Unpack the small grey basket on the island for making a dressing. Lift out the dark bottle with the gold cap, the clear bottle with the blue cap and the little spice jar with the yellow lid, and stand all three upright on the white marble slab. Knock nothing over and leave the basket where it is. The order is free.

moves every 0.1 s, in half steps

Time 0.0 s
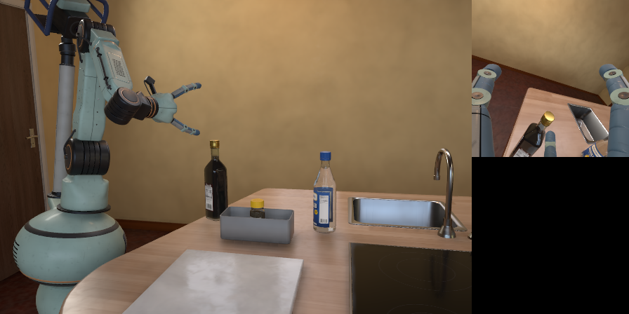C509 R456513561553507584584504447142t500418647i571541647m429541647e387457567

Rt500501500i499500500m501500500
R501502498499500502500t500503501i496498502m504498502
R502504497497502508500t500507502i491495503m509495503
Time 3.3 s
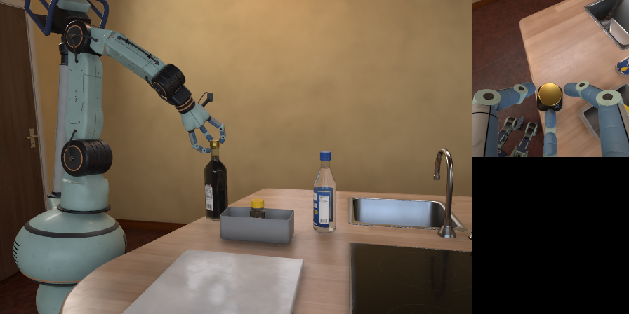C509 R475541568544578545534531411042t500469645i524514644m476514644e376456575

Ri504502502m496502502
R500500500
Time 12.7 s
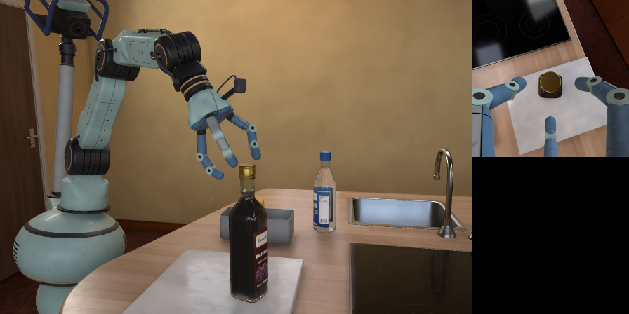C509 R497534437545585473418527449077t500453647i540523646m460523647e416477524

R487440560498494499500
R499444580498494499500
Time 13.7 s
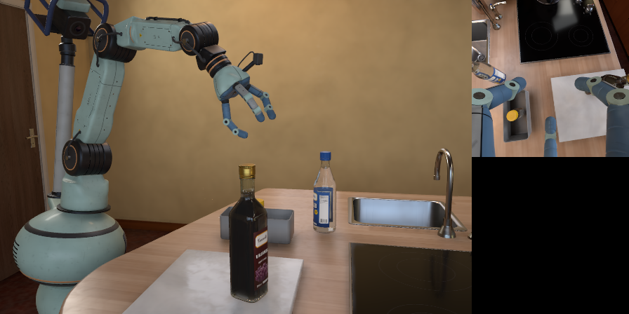C509 R511518489556580478432530433077t500453647i540523646m460523647e406462554

R550504595499488494500
R551510593499488494500
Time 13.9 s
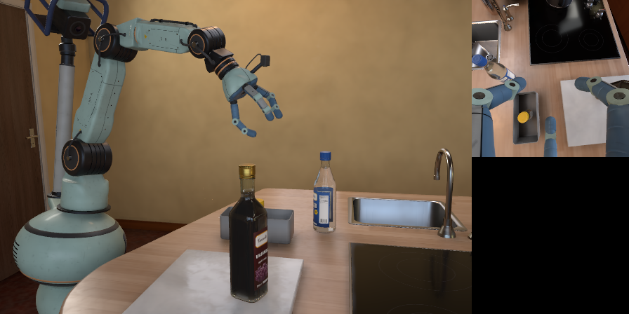C509 R516519500559579480435531430077t500453647i540523646m460523647e406462557

R553512594500488493500
R552514592500488493500
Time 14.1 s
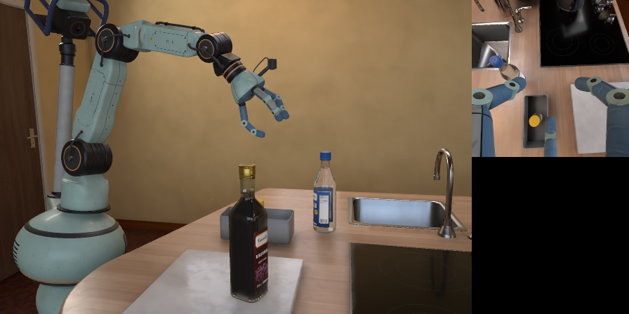C509 R522520510561577482439532428077t500453647i540523646m460523647e406462559

R557518592499488494500
R559522589499490494500
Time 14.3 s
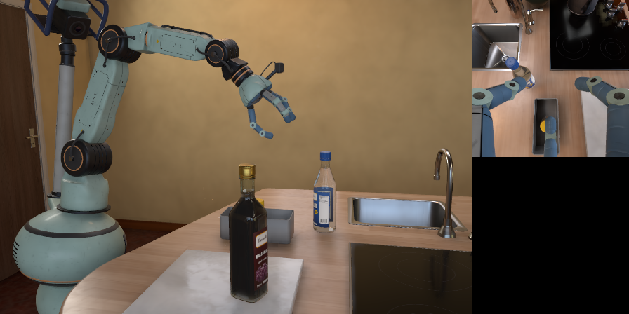C509 R528523520563576484442533425077t500453647i540523646m460523647e408462561

R559524589499490494500
R558526581499490494500
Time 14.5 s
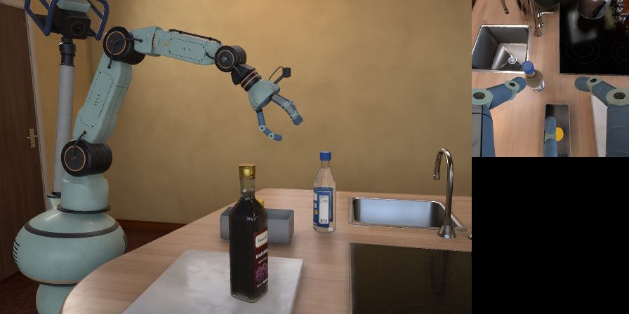C509 R534525530565575486446533423077t500453647i540523646m460523647e411464562

R555528571501492496500
R543522550
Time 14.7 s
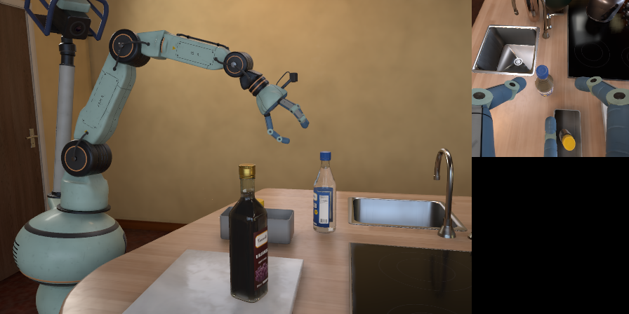C509 R540528537566574488448534422077t500453647i540523646m460523647e415465563

R526516529501498498500
R512508514
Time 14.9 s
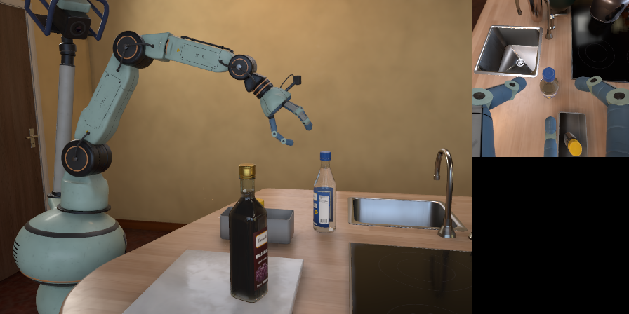C509 R543530539567574488448534422077t500453647i540523646m460523647e417467564

hold
hold
hold
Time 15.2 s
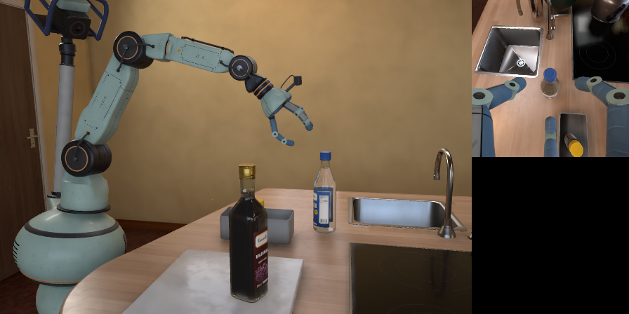C509 R543530539567574488448534422077t500453647i540523646m460523647e418467564

R507510497
R517522497t500505500i496497500m504497500
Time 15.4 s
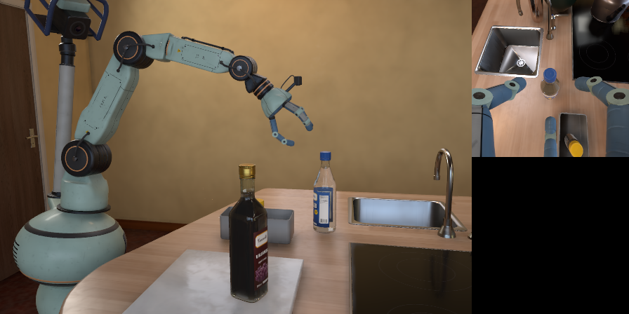C509 R543530539567573488448534421077t500453647i540523646m460523647e418467564

R533542494499500504500
R547556492500500507500t500510500i491495500m509495500
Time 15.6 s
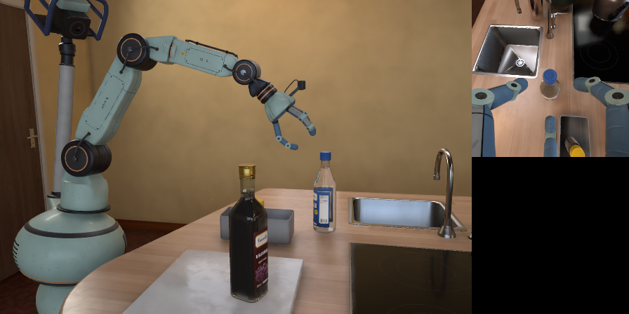C509 R546535539566574488448534421071t500457647i538522646m463522647e422470563

R550560492501500508500t500503500i496498500m504498500
R545556493501500506500t500510498i488493498m512493497
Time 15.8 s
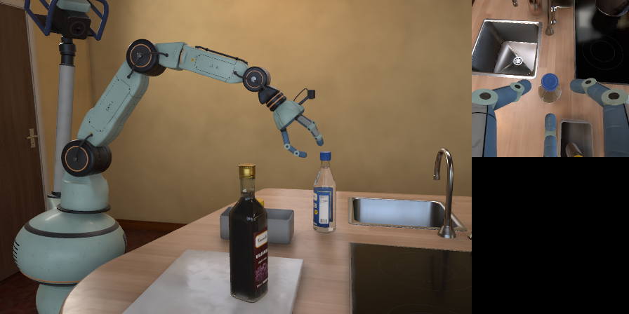C509 R552541538563577489447532422061t500462647i534519646m467519647e429474561

R531538495500498503500t500502500i499499500m502499500
R520526497t500509498i490494497m510494497
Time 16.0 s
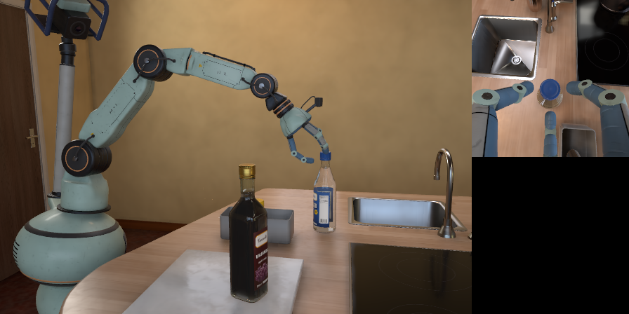C509 R556546537562578489447531421051t500466646i529517645m472516645e434478560

R510512500t500499501i501501501m498501501
R503504500t500499501
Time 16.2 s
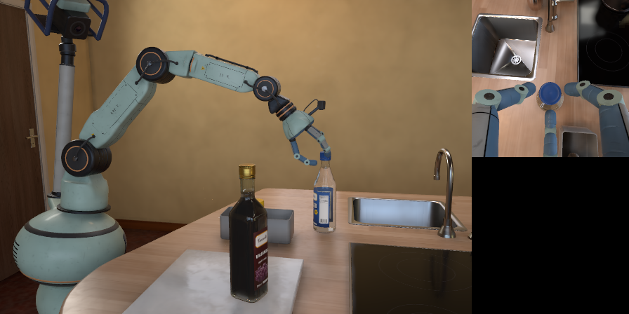C509 R557548537562578489447531421045t500468645i526515645m474515645e435479560

hold
Rm498501501
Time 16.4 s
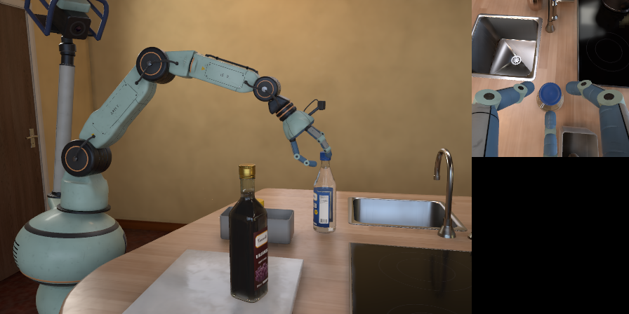C509 R557548537562578489447531421052t500466647i529517646m471517646e435479560

Rt500505500i496498501m503498501
Ri496498500m504498500
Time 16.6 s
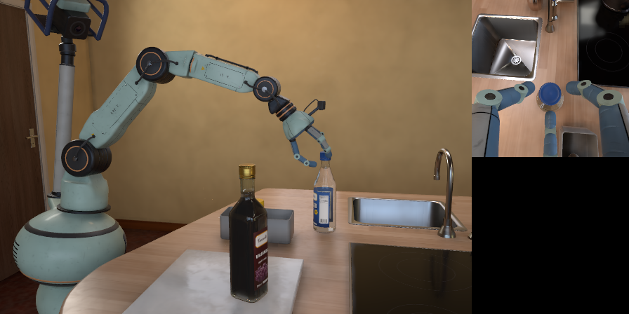C509 R557548537562578489447531421049t500468647i528516647m472516647e435479560

Rt500505500i496497500m504497500
Rt500505500i495497500m505497500
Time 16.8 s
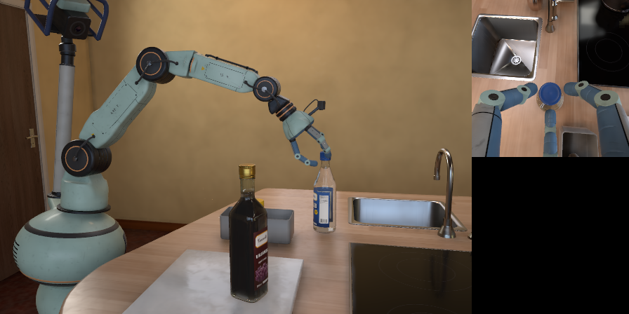C509 R557548537562578489447531421043t500471647i526515647m474515647e435479560

Rt500505500
Rt500505500i495497500m505498500
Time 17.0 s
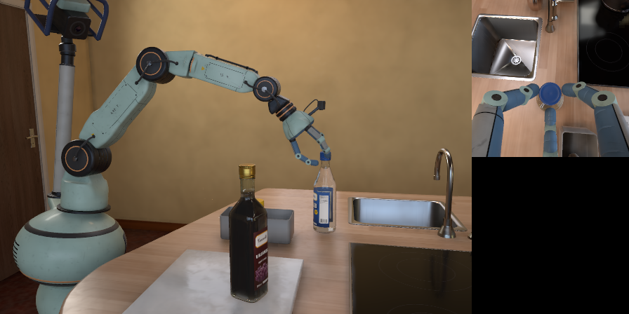C509 R557548537562578489447531421037t500474647i523513647m477513647e435479560

Rt500505500i495497500m505497500
Rt500500499i495497500m505497500
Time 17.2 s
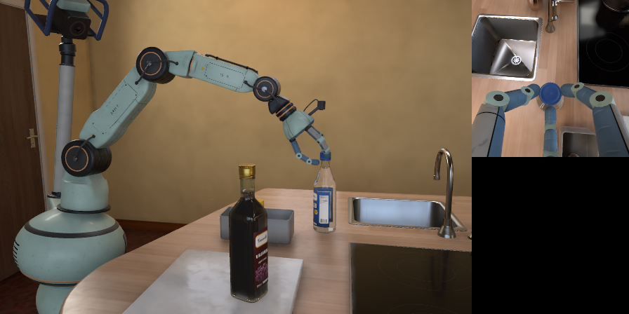C509 R557548537562578489447531421033t500475647i521513647m480512647e435479560

Ri500500499m505497500
Rt500500499m505497500
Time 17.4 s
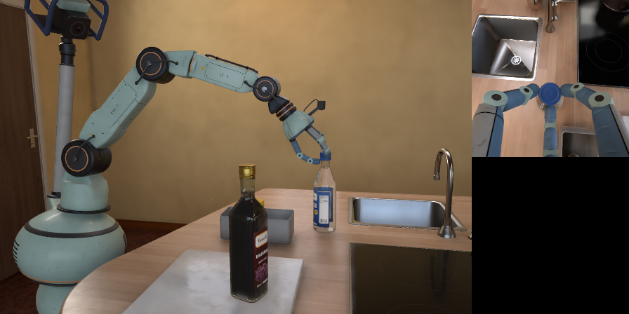C509 R557548537562578489447531421031t500474647i521512647m483510647e435479560

Rm505497500
Rt500500501m505497500
Rt500507498i490494497m508495496
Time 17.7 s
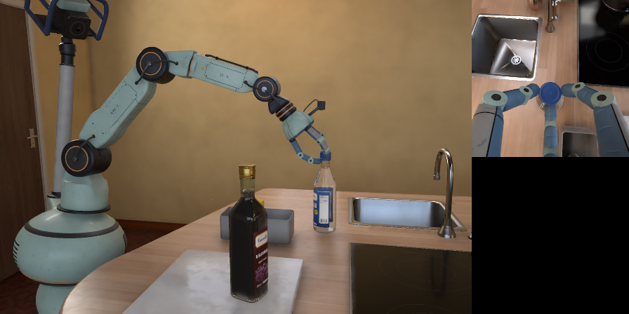C509 R557548537562578489447531421030t500474647i522513646m485509648e435479560

Rt500514494i481489491m517490489
Rt500520490i475486486m523487483
Rt500514494i483490491m516491490
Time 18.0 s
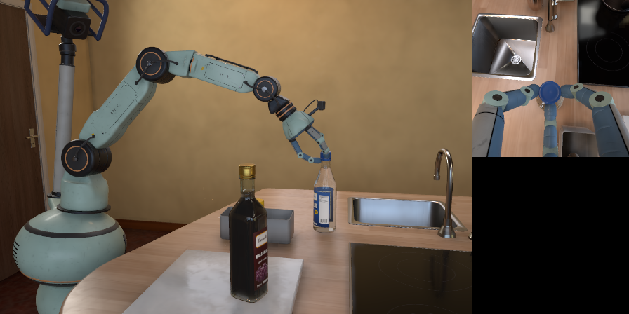C509 R557548537562578489447531421026t500475646i520512646m487508646e435479560

Ri484490492m514492492
Ri484489492m513492493
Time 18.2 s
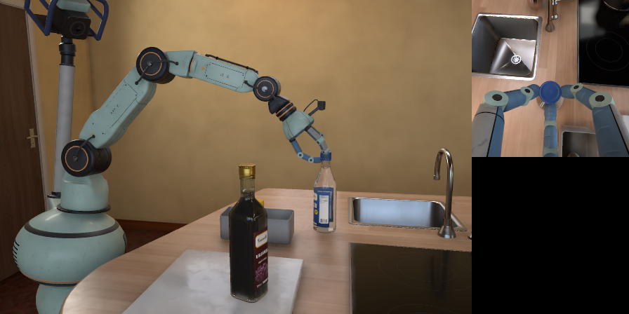C509 R557548537562578489447531421026t500475646i520512646m487508645e435479560

hold
R500496500500502500500
R501490498500502503500i484488491
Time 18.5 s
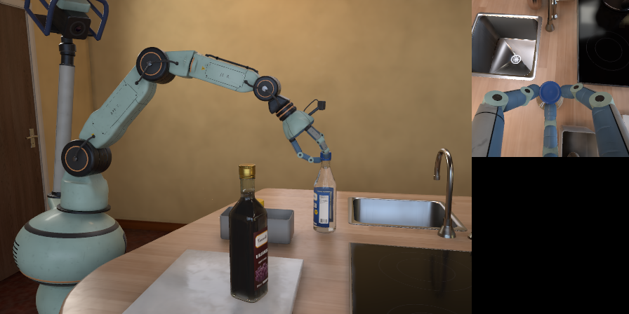C509 R557548537561578489446531421026t500475646i520512646m487508646e435479560

R499474492501500508500t500514494i483487491m514492492
R494450481502500514500t500516493i482486489m517490489
